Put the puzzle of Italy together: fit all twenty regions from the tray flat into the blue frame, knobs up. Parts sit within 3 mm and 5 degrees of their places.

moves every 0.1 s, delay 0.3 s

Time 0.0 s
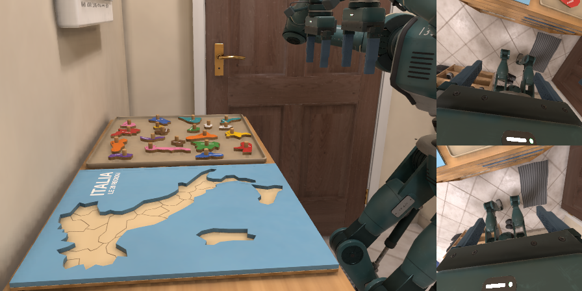C519 R572543539501600500489500599110e569522607 L580538476500600500489500599110e597510408

hold
B500501497
B502502491
B504504481
B506506471
B507508462
B508510454
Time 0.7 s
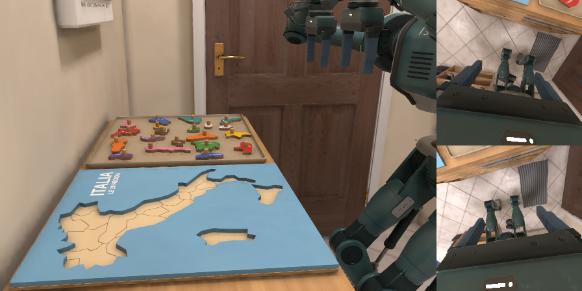C519 R572543540500600500491500600110e570522608 L578538477500600500492500600110e594510409

B510512445
B512513438
B513514432
B514515427
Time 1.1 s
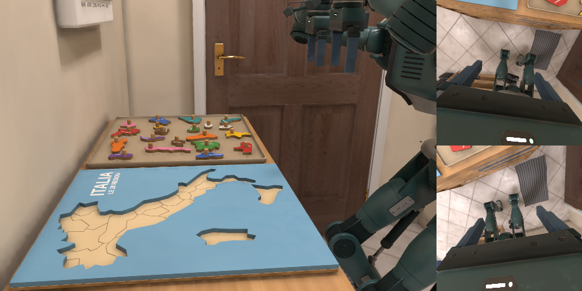C519 R572543547500600500504500600110e580522614 L571538484500600500505500600110e577510414

B515516422
B516517420
B516517417
B516517417
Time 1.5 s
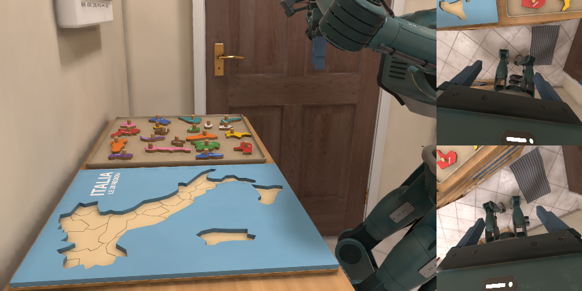C519 R575543558500600500525500597110e596522622 L560538496500600500526500597110e551510427

B516517416
B516517417
B516517420
B515516424
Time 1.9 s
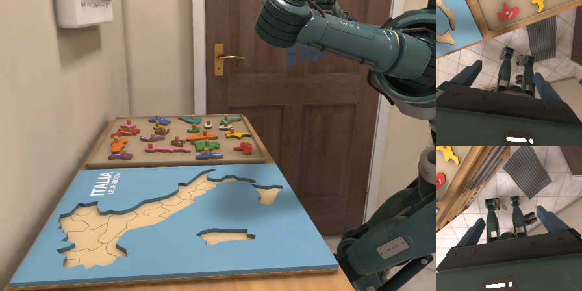C519 R581543569500600500548500588110e617522626 L551538513500600500549500587110e526510448

B514515428
B512514435
B511512442
B510511449
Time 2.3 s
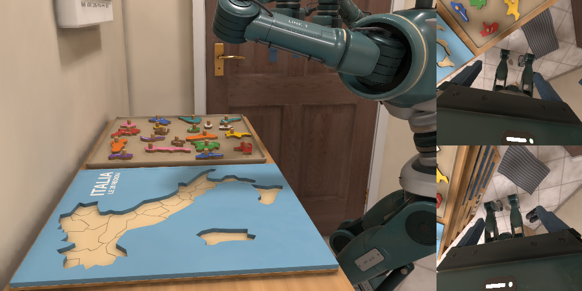C519 R588543578500600500567500575110e636522625 L546538530500600500567500574110e507510472

B508509457
B506507466
B504505475
B503503485
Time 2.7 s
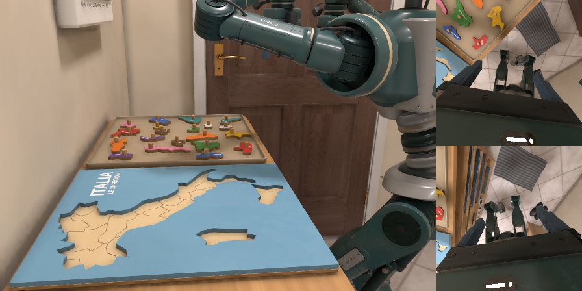C519 R594543583500600499577500563110e649522622 L546538542500600500578500563110e498510491

hold
hold
hold
hold
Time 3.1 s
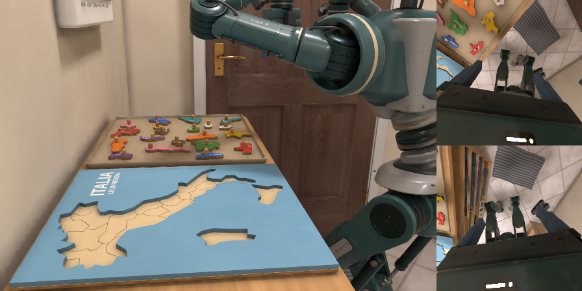C519 R596543584500600500581500559110e653522621 L546538546500600500581500559110e496510497

hold
L493502500500498500500e499497492
L484504501500496500500e497494483
L474505501500493500500e496493476
L467506501500492500500e497492472
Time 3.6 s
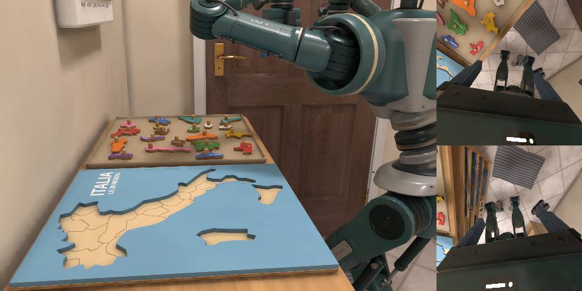C519 R596543584500600500580500559110e653522621 L546538546500600500581500559110e496510496

L462507500500490500500e497496471
L458506500500489500500e496503476
L457506501500489500500
L459507502500489500500
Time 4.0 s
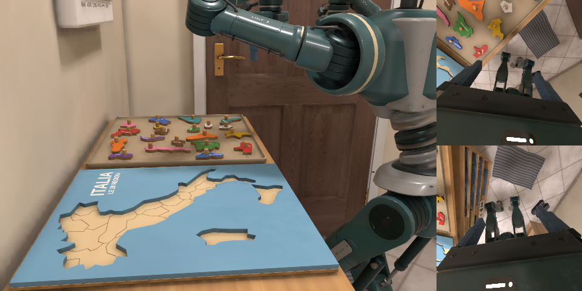C519 R596543584500600500580500559110e653522621 L534541546500600500574500567110e494507485

L459508502500489501500
L459508501500489501500
L458508500500489501500
L458508500500489500500
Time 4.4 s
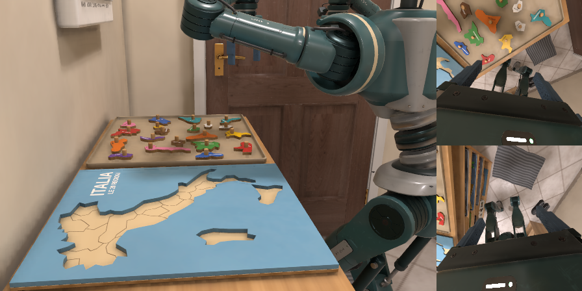C519 R596543584500600500580500559110e653522621 L516543547501600500562499578110e493511478

L460507501500490500500
L464506502500491501500
L471505501500492501500
L480504500501495501500
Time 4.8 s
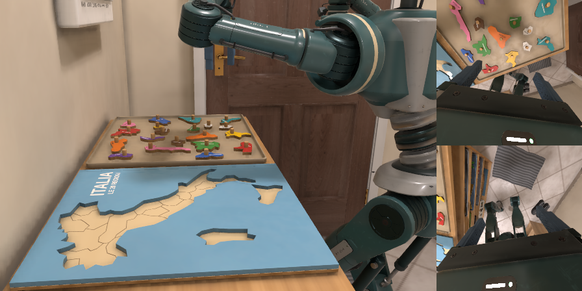C519 R596543584500600500580500559110e653522621 L499547547501600500549500587110e492514475

L489503500501497501500e501498498
L496501500500499500500
hold
hold
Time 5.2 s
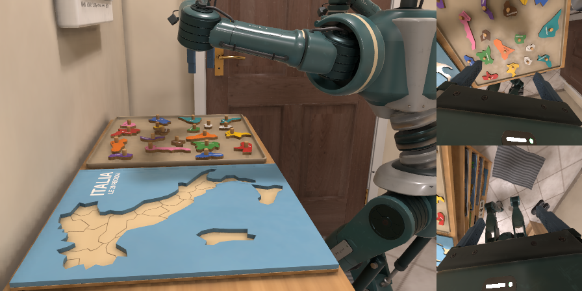C519 R596543584500600500580500559110e653522621 L488549547500600500540500592110e492515475

L501508499500498500484
L502517497500495500467
L502527496500492500500
L503534495500490500461
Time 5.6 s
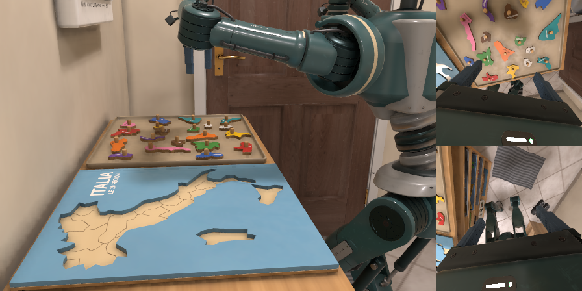C519 R596543584500600500580500559110e653522621 L487549547500600500540500592110e492515475

L504540494500488500500
L504544494500487500463
L503543494500487500500
L502539495500488500500
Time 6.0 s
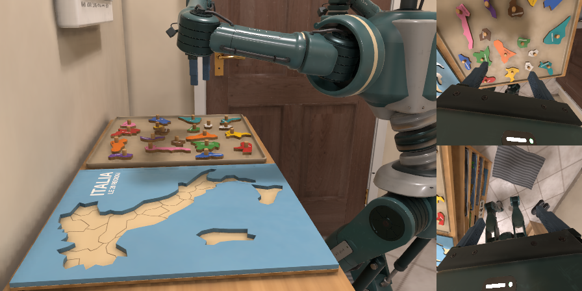C519 R596543584500600500580500559110e653522621 L489561545500600500528500596077e491520471

L501530495500491500500e500506494
L502521496500494500500
L502511498501497500500
hold
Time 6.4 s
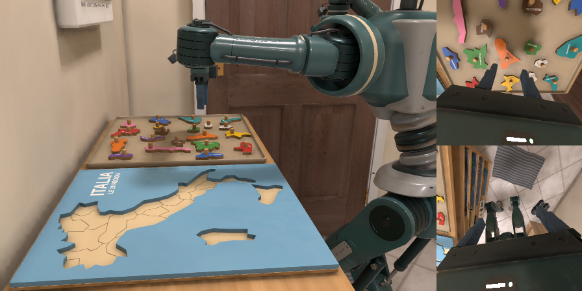C519 R596543584500600500580500559110e653522621 L490579543500600500510500600045e491525468

hold
hold
L500504499500500500495
L499510499500500500490
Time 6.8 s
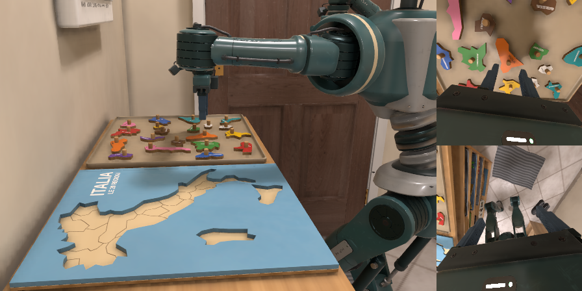C519 R596543584500600500580500559110e653522621 L490583542500600501506499600045e491526467

L499517499
L500520500500500500495
L501522500
L501522501
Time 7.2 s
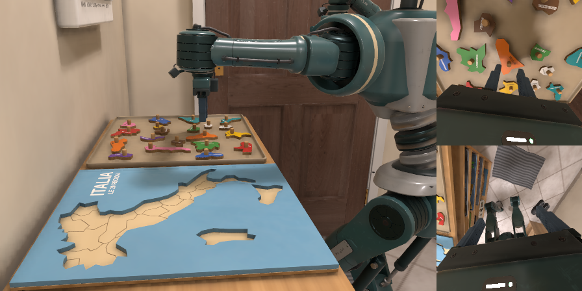C519 R596543584500600500580500559110e653522621 L490587542500600501506499600035e491527466

L501518500
L500513499
L500507499
L500502500500500500503
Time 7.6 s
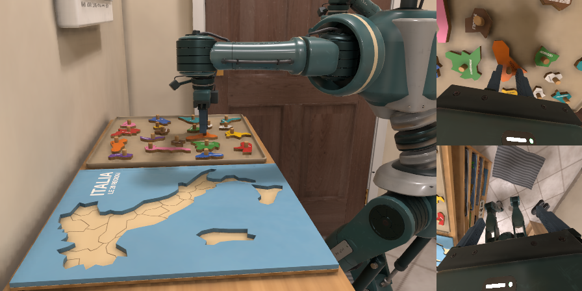C519 R596543584500600500580500559110e653522621 L490595542500600500506500600030e491530467

hold
L500501500500500500497
hold
hold
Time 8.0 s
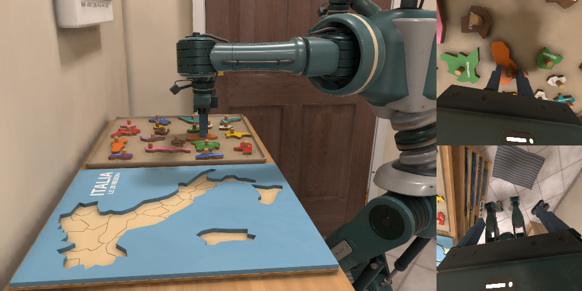C519 R596543584500600500580500559110e653522621 L490597542500600500506500600033e491530467

hold
hold
L500502500
hold
L500500500
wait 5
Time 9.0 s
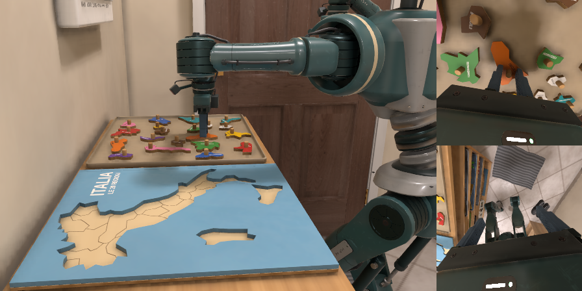C519 R596543584500600500580500559110e653522621 L490597542500600500506500600028e491530467

L500499500500500500496
L500497500500500500472
hold
hold
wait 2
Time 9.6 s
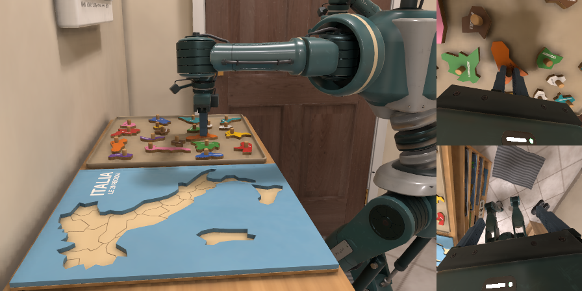C519 R596543584500600500580500559110e653522621 L490596541500600500506500600011e491530467

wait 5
R500499500 L500498500
R500494500e500494500 L500493500e500494500
R500487500e500487500 L500487500e500486500
R500480500e500480500 L500481500e500480500
R500476500e499477500 L500476500e500478500
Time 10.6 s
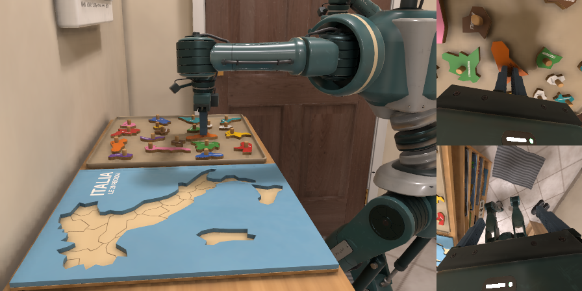C519 R596542584500600500580500559110e653521621 L490595542500600500506500600011e491529467

R500473500e499475500 L500472500e500476500
R500474500e499475500 L500474500e500476500
R500475500e500476500 L500475500e500476500
R500477500e500477500 L500478500e500477500
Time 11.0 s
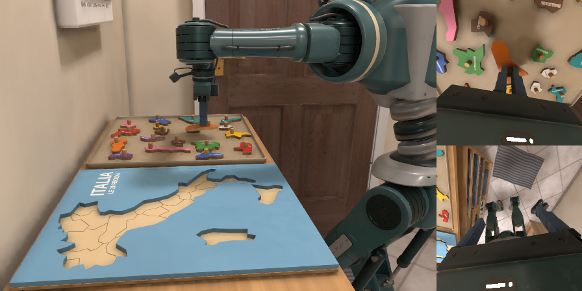C519 R596532584500600500580500559110e653511621 L490585542500600500506500600011e491520467

R500477500e500476500 L500477500e500477500
R500477500e500476500 L500477499e500477500
R500477500e500477500 L500477500e500477500
R500477500e500477500 L500477500e500477500
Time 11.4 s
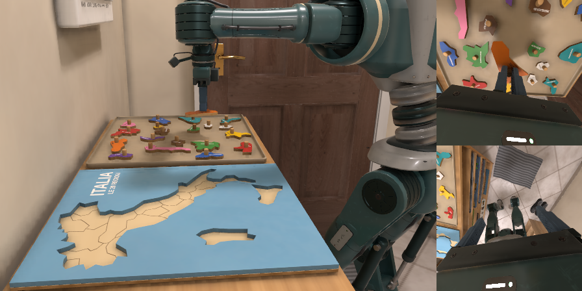C519 R596522584500600500580500559110e653501621 L490575542500600500506500600011e491510467

R500477500e500477500 L500477500e500477501
R500479500e500478500 L500478500e500477500
R500483500e501480500 L500482500e500478501
R500489500e501486500 L500489500e500484501
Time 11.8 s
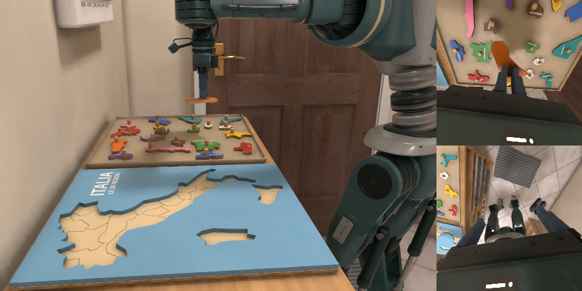C519 R596512584500600500580500559110e653491621 L490565542500600500506500600011e491500467

hold
R500499500
hold
hold
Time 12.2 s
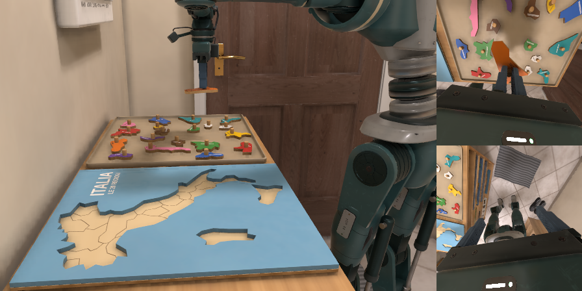C519 R596507584500600500580500559110e653485621 L490560541500600500506500600011e491494467

hold
L501500492500498500500
L501500484500497500500
L502500474500495500500
L503499468500494500500
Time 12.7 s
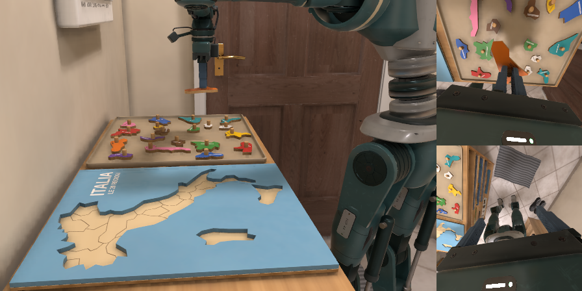C519 R596507584500600500580500559110e653485621 L490560541500600500506500600011e491494467

L504500461500493500500
L504500457499492500500
L503500456499491499500
L502499456500491499500
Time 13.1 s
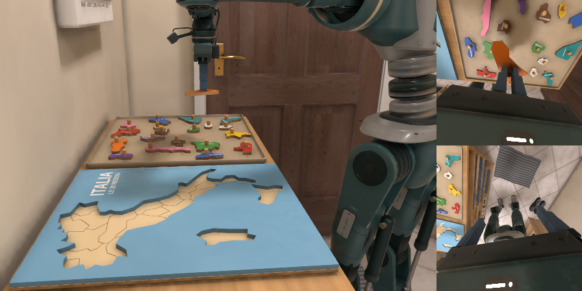C519 R596507584500600500580500559110e653485621 L492560530500600501498499600011e494495453

L502499456500492500500
L503499455499492500500
L503499455499492500500
L503499456500492500500
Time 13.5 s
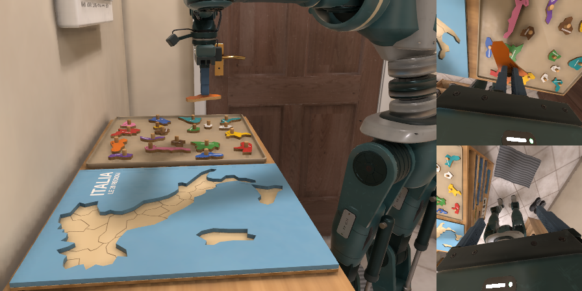C519 R596507584500600499580500559110e653485621 L493560511500600501485499599011e502495434

L503499456500491500500
L503500455499491500500
L503500455499492500500e541502470
L504500455500492499500e542503473
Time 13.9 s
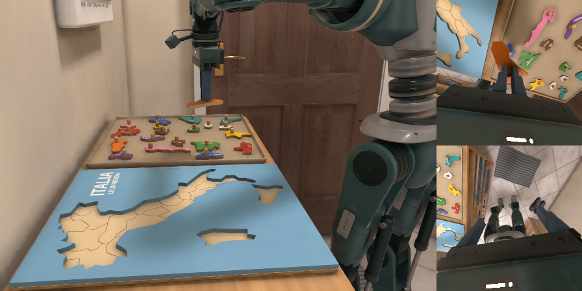C519 R596507584500600499580500559110e653485621 L494559492500600501474499597011e516495418

L504500458500492499500e541502477
L504500463500493500500
L503500472499495500500
L502500481499496500500
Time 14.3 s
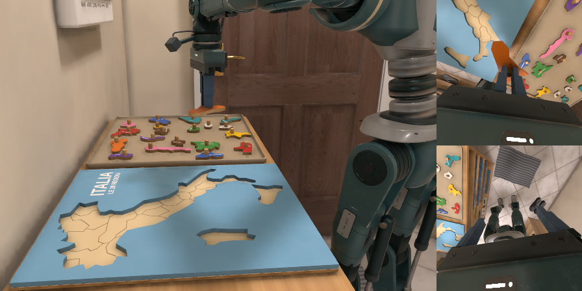C519 R596507584500600499580500559110e653485621 L496559473500600501462500592011e534496406

L501500490
hold
hold
L500500500
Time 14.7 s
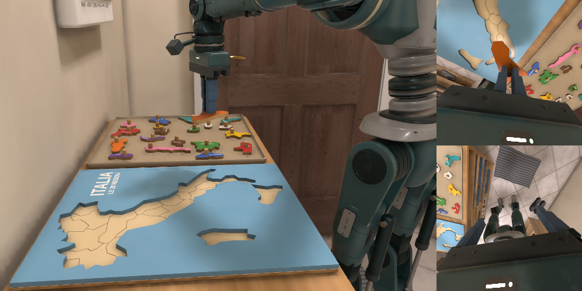C519 R596507584500600500580500559110e653485621 L497559462500600500455500589011e542495403

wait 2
L504504497500499500500
L509508493500497500500
L515513489500496500500
L519517487500495500500e524501492
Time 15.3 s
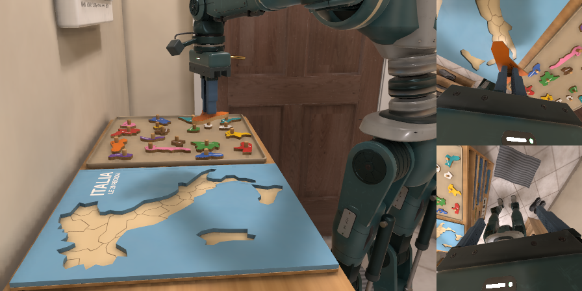C519 R596507584500600500580500559110e653485621 L498560462500600500455500589011e543495403

L522521483500494500500e528501492
L523522482500493500500
L523521482500494500500e523486496
L521519484500495500500e514477499
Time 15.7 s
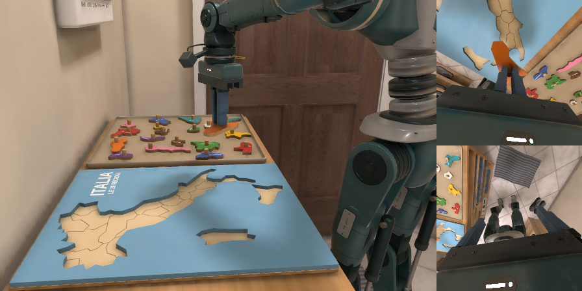C519 R596507584500600500580500559110e653485621 L504566457500600500450500586011e549494401

L516516487500495500500e505474501
L511511491500496500500e502480501
L506505495e501489501
Le500496501
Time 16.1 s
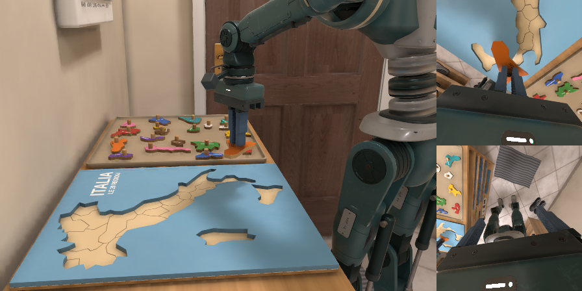C519 R596507584500600500580500559110e653485621 L514575449500600500442500581011e559487399

hold
hold
L500500500
hold
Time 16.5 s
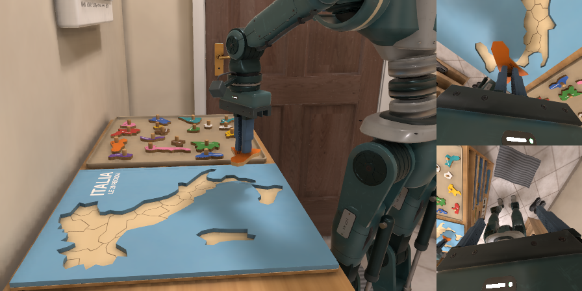C519 R596507584500600500580500559110e653485621 L515577448500600500440500580011e559484400

hold
L504503498500499500500e501496500
L508505496500498500500e501492501
L512508493500496500500e502487501
L516511490500495500500e501485502
L518514489500495500500e500486503
L517516489500494500500e498488503
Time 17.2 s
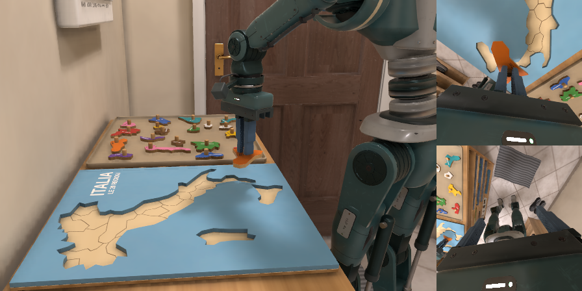C519 R596507584500600500580500559110e653485621 L518578447500600500439500579011e559481400

L515517491500494500500e494493503
L513517493500495500500e491497502
L508515496500496500500e489501501
L504512498500497500500e490503501
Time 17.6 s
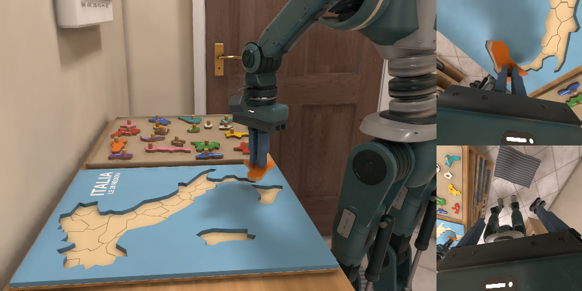C519 R596507584500600500580500559110e653485621 L525585442500600500432500574011e558476401

Le493502501
L500502500
hold
hold
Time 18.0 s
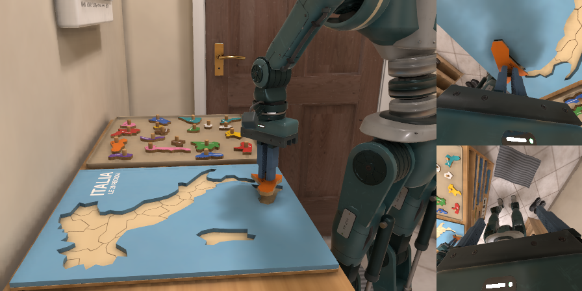C519 R596507584500600500580500559110e653485621 L528590441500600500428500570011e554477402

hold
L501501500
L501503499e494498502
L500504499e490497503
L500505499e489498503
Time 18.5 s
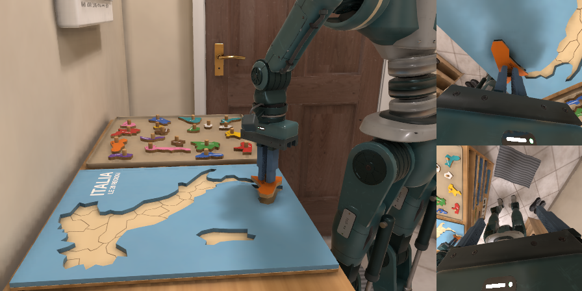C519 R596507584500600500580500559110e653485621 L528591441500600500429500570011e554477402

L501505499500499500500e491499502
L501504500e492500502
Le495500501
hold
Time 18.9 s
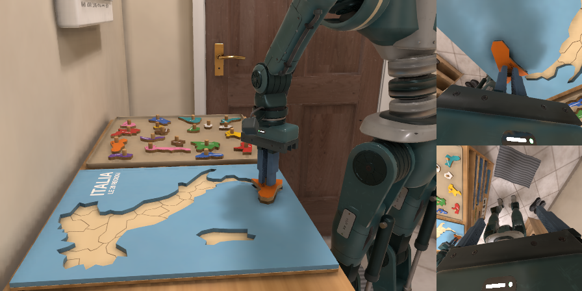C519 R596507584500600500580500559110e653485621 L528593441500600500428500570011e550476403

hold
hold
L500500500
hold
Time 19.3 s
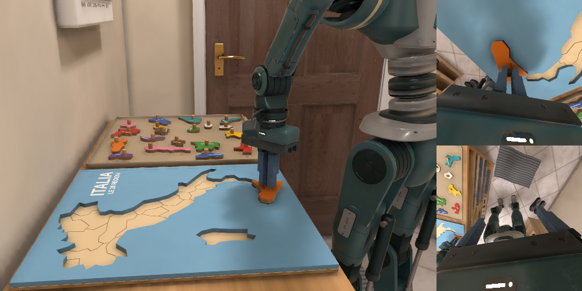C519 R596507584500600500580500559110e653485621 L528593441500600500428500569011e549476403

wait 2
Le495497503
L500501500500501500500
Le491496504
hold
L500501500
hold
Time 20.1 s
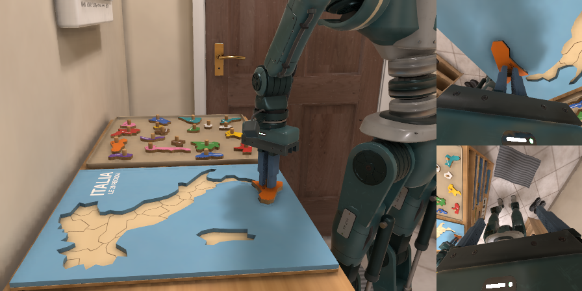C519 R596507584500600500580500559110e653485621 L528593441500600500429500570011e546475404

L500502500
hold
L500501500
L500501500
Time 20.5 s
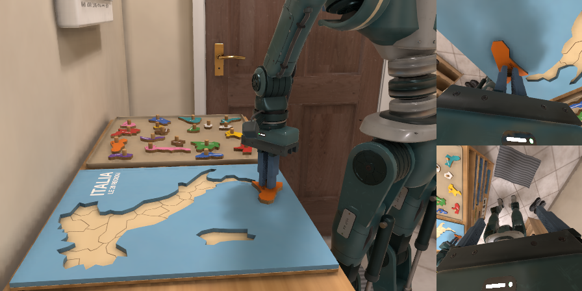C519 R596507584500600500580500559110e653485621 L528594441500600500429500570011e545475404

L500502500
L500502500
L500502500
L500502500
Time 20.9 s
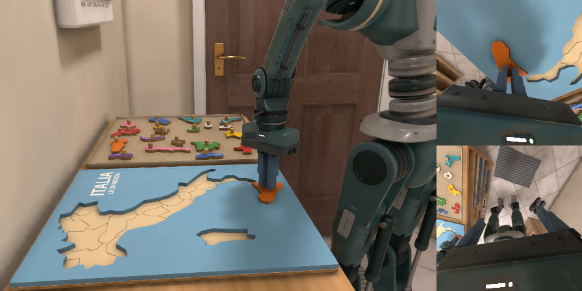C519 R596507584500600500580500559110e653485621 L528594441500600500429500570011e545476404

L500502500
hold
L500501500
L500500500
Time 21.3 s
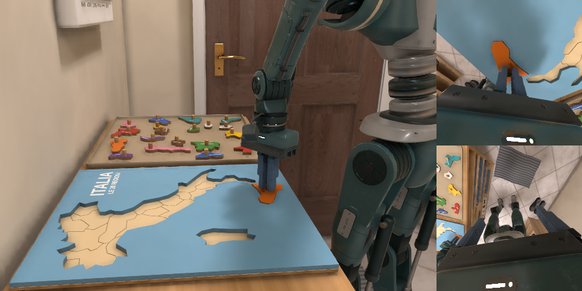C519 R596507584500600500580500559110e653485621 L528595441500600500429500570011e545477404

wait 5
L500500500500500500514
hold
hold
hold
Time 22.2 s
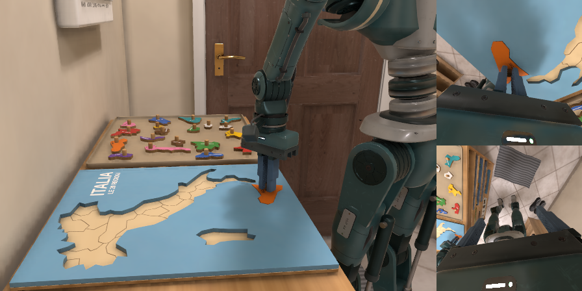C519 R596507584500600500580500559110e653485621 L528595441500600500429500570011e545477404

hold
hold
L500492500
L498483499
L495474498
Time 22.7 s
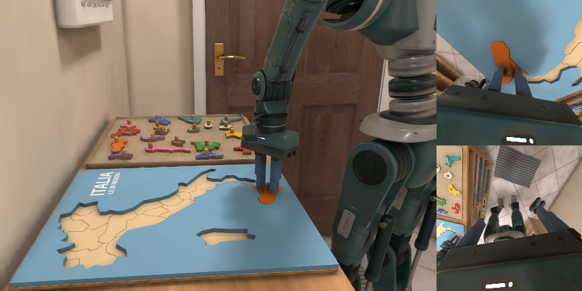C519 R596507584500600500580500559110e653485621 L528595441500600500429500570025e545477404

L491468497500500500512
L486463495e509462513
L480462494500499500521e510463515
L476464493e510470514
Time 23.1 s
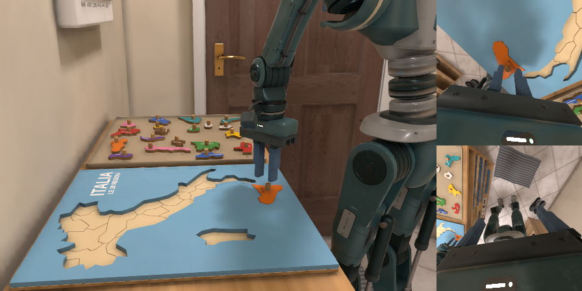C519 R596507584500600500580500559110e653485621 L526585440500600500429500570027e547466407

L473468492500500500516e510480510
L468471490e510489504
L465474489500500500516e508498500
L463477487e503503497
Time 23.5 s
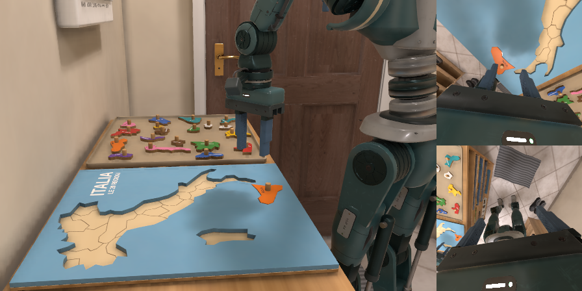C519 R596507584500600500580500559110e653485621 L517570437500600500428500569057e551453412

L462480487500500500516
L461483486
L460485485500499500516
L460487484
